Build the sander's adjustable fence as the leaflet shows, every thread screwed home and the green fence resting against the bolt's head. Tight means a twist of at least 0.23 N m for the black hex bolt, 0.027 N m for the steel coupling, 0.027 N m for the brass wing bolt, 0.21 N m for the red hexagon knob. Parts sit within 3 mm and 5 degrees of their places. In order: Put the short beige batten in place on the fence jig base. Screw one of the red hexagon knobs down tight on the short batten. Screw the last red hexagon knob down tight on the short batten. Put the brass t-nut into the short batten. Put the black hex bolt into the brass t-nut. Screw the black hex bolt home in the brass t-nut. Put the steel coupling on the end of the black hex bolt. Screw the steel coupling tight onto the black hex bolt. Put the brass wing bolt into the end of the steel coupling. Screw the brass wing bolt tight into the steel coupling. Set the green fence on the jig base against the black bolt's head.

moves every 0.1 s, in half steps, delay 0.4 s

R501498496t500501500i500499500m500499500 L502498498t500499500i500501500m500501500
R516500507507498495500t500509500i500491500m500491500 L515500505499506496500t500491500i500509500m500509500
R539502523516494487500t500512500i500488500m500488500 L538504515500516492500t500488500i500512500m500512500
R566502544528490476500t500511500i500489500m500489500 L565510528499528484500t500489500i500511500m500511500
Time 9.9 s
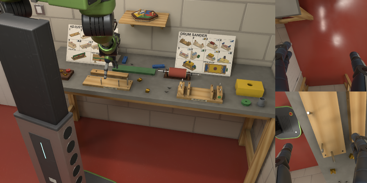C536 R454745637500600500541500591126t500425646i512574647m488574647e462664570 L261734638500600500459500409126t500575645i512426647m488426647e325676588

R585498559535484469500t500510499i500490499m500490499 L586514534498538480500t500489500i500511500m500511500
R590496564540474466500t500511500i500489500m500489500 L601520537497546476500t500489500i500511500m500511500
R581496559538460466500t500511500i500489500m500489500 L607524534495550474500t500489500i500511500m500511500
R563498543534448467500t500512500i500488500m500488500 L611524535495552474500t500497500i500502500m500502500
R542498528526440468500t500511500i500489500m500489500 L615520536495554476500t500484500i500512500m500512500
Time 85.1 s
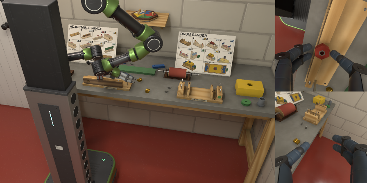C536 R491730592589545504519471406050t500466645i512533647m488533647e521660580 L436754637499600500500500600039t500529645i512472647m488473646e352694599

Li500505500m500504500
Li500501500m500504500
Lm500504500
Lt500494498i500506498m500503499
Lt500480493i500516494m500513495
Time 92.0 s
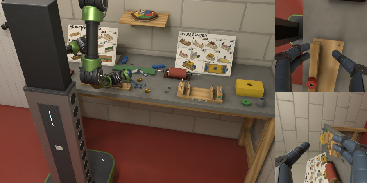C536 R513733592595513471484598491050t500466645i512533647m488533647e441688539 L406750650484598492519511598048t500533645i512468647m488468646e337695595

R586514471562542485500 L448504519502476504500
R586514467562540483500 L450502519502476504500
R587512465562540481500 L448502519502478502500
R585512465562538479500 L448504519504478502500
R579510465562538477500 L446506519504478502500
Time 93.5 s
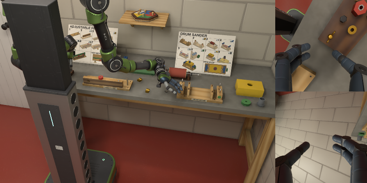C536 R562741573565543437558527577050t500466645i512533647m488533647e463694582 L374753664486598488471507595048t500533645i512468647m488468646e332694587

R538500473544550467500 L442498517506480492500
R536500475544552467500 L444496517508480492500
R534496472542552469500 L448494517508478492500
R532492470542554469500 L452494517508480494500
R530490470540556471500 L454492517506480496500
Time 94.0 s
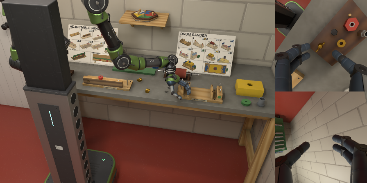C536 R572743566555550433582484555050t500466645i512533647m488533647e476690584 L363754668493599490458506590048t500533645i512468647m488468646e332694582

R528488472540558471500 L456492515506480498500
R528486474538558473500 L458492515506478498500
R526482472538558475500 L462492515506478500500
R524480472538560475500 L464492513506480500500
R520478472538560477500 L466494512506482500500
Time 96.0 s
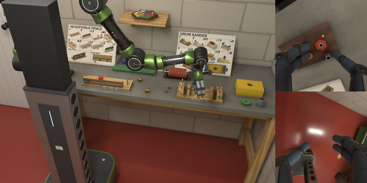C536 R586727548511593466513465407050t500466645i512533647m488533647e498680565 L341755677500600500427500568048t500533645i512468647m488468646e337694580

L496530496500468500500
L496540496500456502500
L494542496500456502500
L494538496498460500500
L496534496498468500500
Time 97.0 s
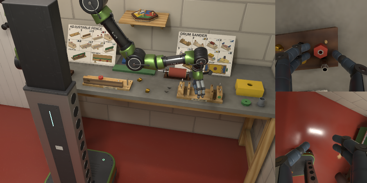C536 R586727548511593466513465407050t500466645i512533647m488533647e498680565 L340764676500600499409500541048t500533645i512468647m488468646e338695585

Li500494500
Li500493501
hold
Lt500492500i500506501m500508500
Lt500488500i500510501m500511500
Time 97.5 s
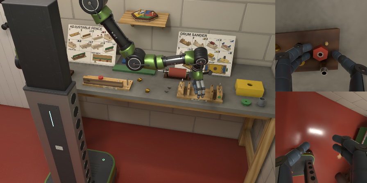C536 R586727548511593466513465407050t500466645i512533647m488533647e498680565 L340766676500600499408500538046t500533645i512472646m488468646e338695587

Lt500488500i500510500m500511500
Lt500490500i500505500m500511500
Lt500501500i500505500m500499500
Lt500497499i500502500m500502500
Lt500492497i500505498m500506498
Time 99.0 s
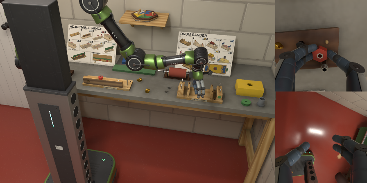C536 R586727548511593466513465407050t500466645i512533647m488533647e498680565 L341762676500600500408500538022t500520645i512483646m488477647e338695586

L630486476476518512500
L632486476480534510500
R498498498 L632486476482546510500
L634486474486552508500
L634486472490554506500
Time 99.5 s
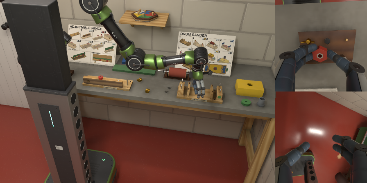C536 R586727548511593466513465407050t500466645i512533647m488533647e498680565 L359753672496599486407501536022t500520645i512483646m488477647e339695595

L636488470492550502500
L634492470494544500500
L632494470496534496500
L630494468498526492500
L629492462500518488500t500489497m500513496
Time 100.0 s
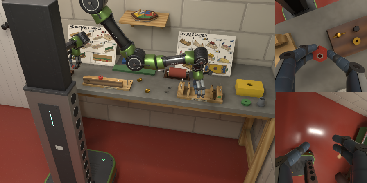C536 R586727548511593466513465407050t500466645i512533647m488533647e498680565 L387751667482596479423499564022t500520645i512483646m488477647e348695605

L625490454500512486500
L625490448500506484500
L625490446500500484500
L623490440500498484500
L617488434500498484500
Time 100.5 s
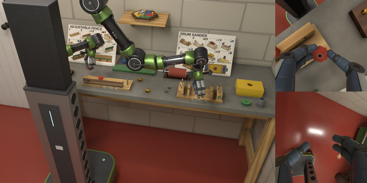C536 R586727548511593466513465407050t500466645i512533647m488533647e498680565 L415749660481596482439503579022t500520645i512483646m488477647e361692610

L611488428502498484500
L607486426504502484500
L601488429510506486500
L595486433514512488500
L585488441518518490500
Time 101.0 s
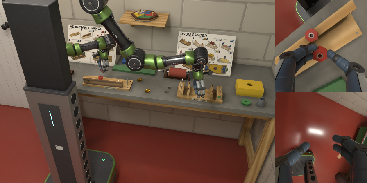C536 R586727548511593466513465407050t500466645i512533647m488533647e498680565 L441748648491598482440509580022t500520645i512484646m488477647e374688611

L573492447522522492500
L553504459520520494500
L532518474514514496500
L514522488
L504516496502504498500
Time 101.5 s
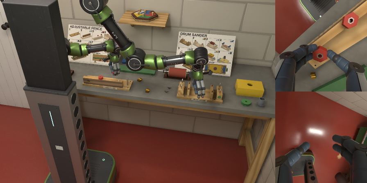C536 R586727548511593466513465407050t500466645i512533647m488533647e498680565 L461745634498600492447506584022t500520645i512484646m488477647e386683607

Li500505498m500514495
hold
hold
hold
L496500498
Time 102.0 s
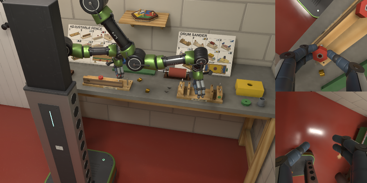C536 R586727548511593466513465407050t500466645i512533647m488533647e498680565 L468748630499600500454500589022t500520645i512484646m488477647e390680603

L494504498
L490510500
L490512500
L490512502502500500500
L494510500
L494510500
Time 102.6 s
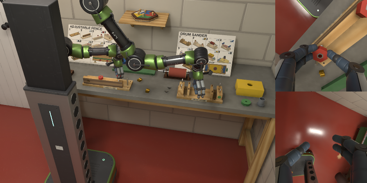C536 R586727548511593466513465407050t500466645i512533647m488533647e498680565 L467749630500600500454500589022t500520645i512484646m488478646e390681603

L496508498
L496508498
hold
L498504498
L498504498
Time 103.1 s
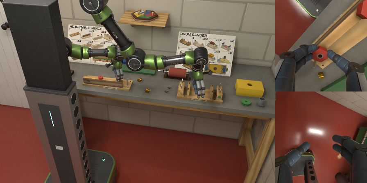C536 R586727548511593466513465407050t500466645i512533647m488533647e498680565 L466752631500600500454500589022t500520645i512484646m488478646e389681603

L496504498
L496506498i500504499
L494506498
L494506498
L494506498
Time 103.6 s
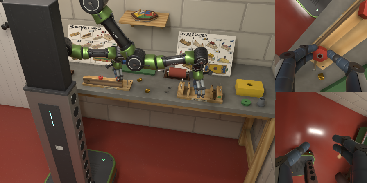C536 R586727548511593466513465407050t500466645i512533647m488533647e498680565 L466753631500600500454500589022t500520645i512484646m488478646e389681603

L496498498
hold
hold
hold
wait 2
L494498500500526500500
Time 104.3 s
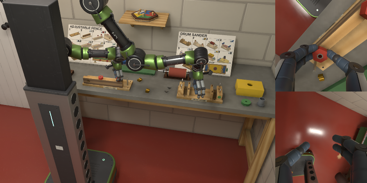C536 R586727548511593466513465407050t500466645i512533647m488533647e498680565 L466754631500600500454500589022t500520645i512484645m488477646e389681603

L496500502500556500500
L498500502500594500500
L500500502500618500500
L502500504502632500500
L502500504502638498500i500502500m500514495
L504500502502634498500
L506498500502622498500
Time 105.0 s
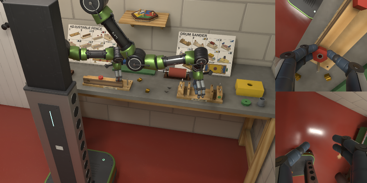C536 R586727548511593466513465407050t500466645i512533647m488533647e498680565 L466754631499600500478500598022t500520645i512484645m488478646e385684603

L504496498502586496500
L502494496500548496500
hold
hold
hold
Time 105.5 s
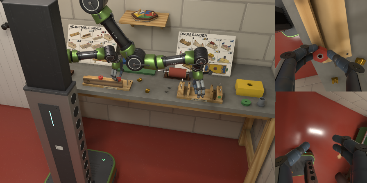C536 R586727548511593466513465407050t500466645i512533647m488533647e498680565 L466754632498600500565501576022t500520645i512485646m488478646e371690602

hold
L498498498500500500500
hold
hold
hold
L498498498
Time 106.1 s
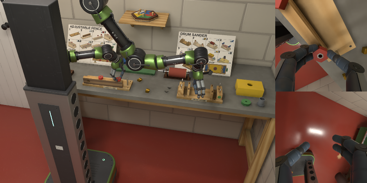C536 R586727548511593466513465407050t500466645i512533647m488533647e498680565 L467754632500600501580500560022t500520645i512484646m488478646e368691603

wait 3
Lt500489496m500513496
L500496498t500495498i500501500m500506498
L502494498t500501500i500499500m500499500
Lt500502500i500498500m500499500
L500494496t500503500i500497500m500498500
L490496488t500504500i500496500m500497500
L478498480t500509500i500488500m500491500
L464500469t500516500i500478499m500483500
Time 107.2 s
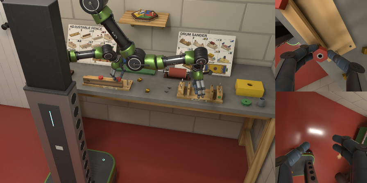C536 R586727548511593466513465407050t500466645i512533647m488533647e498680565 L467754632499600501580500561024t500521645i512483646m488476646e368691603

L457502463t500525499i500474500m500477500
L455502459t500532498i500473500m500473500
L459502461t500536495i500473500m500472500
L462500465t500536493i500478500m500479500
L468500470t500523496i500483500m500486500
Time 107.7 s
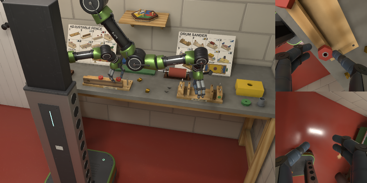C536 R586727548511593466513465407050t500466645i512533647m488533647e498680565 L464753629500600501580500560054t500537646i512467646m488464646e366691602

L482500470t500504502i500487500m500491500
L498502466t500492505
L505502462t500490505
L503502460t500490505m500499500
L491502462t500490505
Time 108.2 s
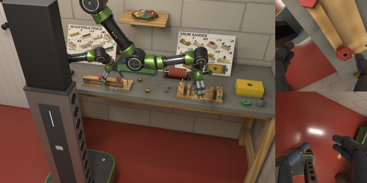C536 R586727548511593466513465407050t500466645i512533647m488533647e498680565 L456754622500600501580500561126t500586640i512431647m488430647e357694599

L480502470t500490504
L470502484t500492503
L466500498t500496501
L464498513t500502499
L466500524t500504499
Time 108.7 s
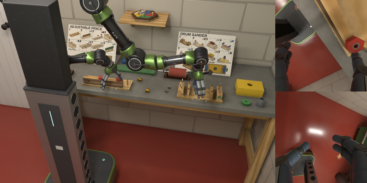C536 R586727548511593466513465407050t500466645i512533647m488533647e498680565 L457754615500600501580500560126t500576645i512426647m488426647e356694598

L470500534t500505498
L473502542t500508497
L483502546t500510496
L493498544t500510496
L507496538t500512495
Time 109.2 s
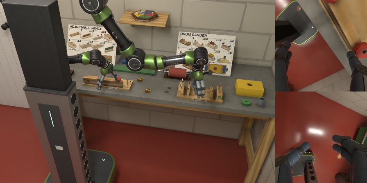C536 R586727547511593466513465407050t500466645i512533647m488533647e498680565 L450754615500600501580500560126t500568648i512426647m488426647e350695597

L520496526t500511495
L530496514t500509496
L534498500t500506497
L536498487
L536496477t500501499
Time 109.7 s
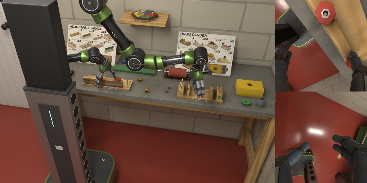C536 R586727548511593466513465407050t500466645i512533647m488533647e498680565 L447754623499600500580500561126t500575646i512426647m488426647e348695598

L533496464t500498501
L527496458t500495503
L515498456t500493504
L505498458t500492504
L493498464t500491504
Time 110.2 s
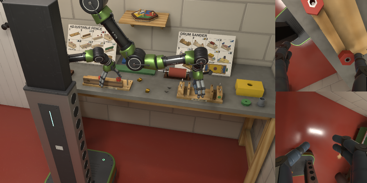C536 R586727548511593466513465407050t500466645i512533647m488533647e498680565 L455754623499600501579500561126t500584641i512426647m488426647e355694599

L480500474t500491503
L472498486t500496502
L466500498t500501500
L464500511
L464502523t500501499
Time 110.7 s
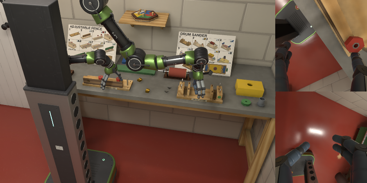C536 R586727548511593466513465407050t500466645i512533647m488533647e498680565 L457754615499600501580500560126t500576645i512426647m488426647e357694598

L463502537
L465504548t500504498
L477502552t500508497
L493498546t500509497
L509498538t500510496
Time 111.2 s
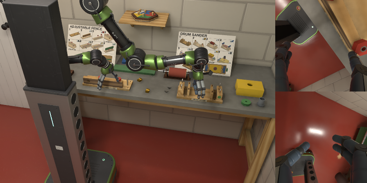C536 R586727547511594466513465407050t500466645i512533647m488533647e498680565 L451754614500600501581499559126t500570647i512426647m488426647e351695597

L522498524t500510496
L530498510t500508496
L534498497t500505498
L536498485t500503498
L536496475t500500499
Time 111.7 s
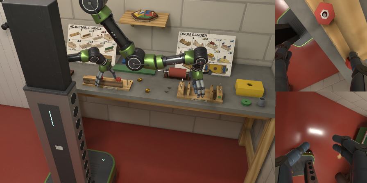C536 R586727548511593466513465407050t500466645i512533647m488533647e498680565 L448754623499600500580500560126t500575646i512426647m488426647e348695598

L531498464t500497501
L523498458t500494503
L511500454t500493504
L501500458t500491504
L490500466t500491504
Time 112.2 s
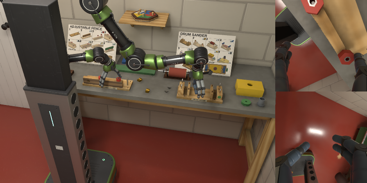C536 R586727548511593466513465407050t500466645i512533647m488533647e498680565 L455754622499600501579500561126t500583642i512426647m488426647e355694599

L482500476t500492504
L472502488t500493503
L466502500t500497502
L464502509t500502499
L464500519
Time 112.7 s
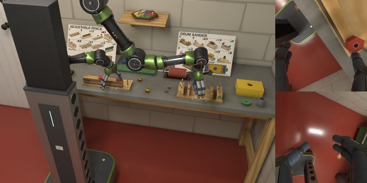C536 R586727548511593466513465407050t500466645i512533647m488533647e498680565 L457754614500600501580500560126t500576645i512426647m488426647e356694598

L464500531t500504498
L467500544t500507497
L479500546
L493500544t500509496
L509500536t500510496
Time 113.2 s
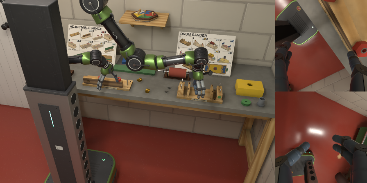C536 R586727547511594466513465407050t500466645i512533647m488533647e498680565 L450754615500600501581500559126t500569648i512426647m488426647e350695597

L522498524t500510496
L530496512
L536496501
L538498487t500503498
L540498475t500501499
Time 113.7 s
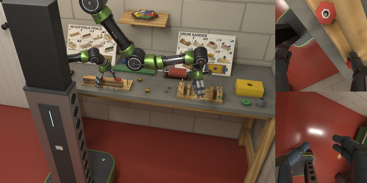C536 R586727548511593466513465407050t500466645i512533647m488533647e498680565 L447755623499600500580500560126t500575646i512426647m488426647e348695598

L533498462t500498501
L525498456t500495502
L513498456t500493503
L503498460t500491504
L490500466t500491504
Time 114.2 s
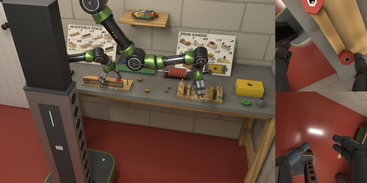C536 R586727548511593466513465407050t500466645i512533647m488533647e498680565 L455755622499600501579500561126t500583642i512426647m488426647e355694599

L480500474t500492504
L470500486t500497502
L466498498t500501500
L472500502
hold
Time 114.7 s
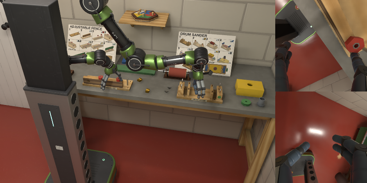C536 R586727548511593466513465407050t500466645i512533647m488533647e498680565 L457755615499600501580500560126t500575645i512426647m488426647e357694598

L492500504500498500500t500502499
hold
hold
L486500516
L476500526t500502499
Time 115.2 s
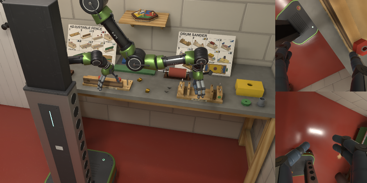C536 R586727547511593466513465407050t500466645i512533647m488533647e498680565 L452755613500600501580500560126t500574646i512426647m488426647e352694597

L469498540
L469500548
L481500550t500508497
L495500546t500510496
L509500538
L520498526t500510496
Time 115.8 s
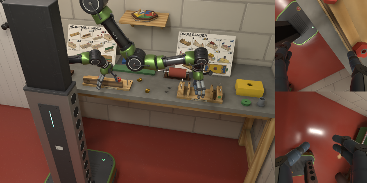C536 R586727547511594466513465407050t500466645i512533647m488533647e498680565 L450754615500600500581500559126t500569648i512426647m488426647e349695597

L528496512t500506497
L532496498
L532500486t500500499
L532502480t500498500
L536502485t500497501
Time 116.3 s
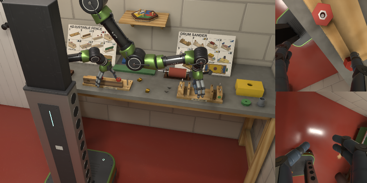C536 R586727548511593466513465407050t500466645i512533647m488533647e498680565 L448755624499600500579500561126t500577645i512426647m488426647e349695598

L540500493t500495503
L530498498t500494503
Lt500495503
L504498500
hold
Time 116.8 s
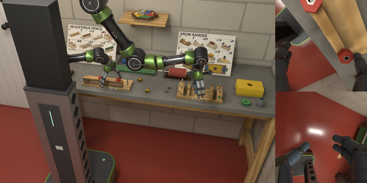C536 R586727548511593466513465407050t500466645i512533647m488533647e498680565 L455755623500600501579500561126t500581642i512426647m488426647e356694599

hold
hold
L492500502
L484500502
L476500496
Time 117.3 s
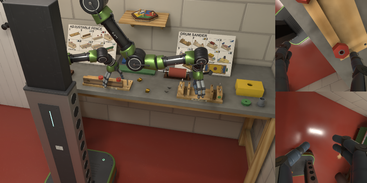C536 R586727548511593466513465407050t500466645i512533647m488533647e498680565 L460755623499600501579500561126t500575646i512426647m488426647e360693599

L474500486
L484500474
L495500464t500497501
L499498458498500500500t500493503
L497498458t500492503
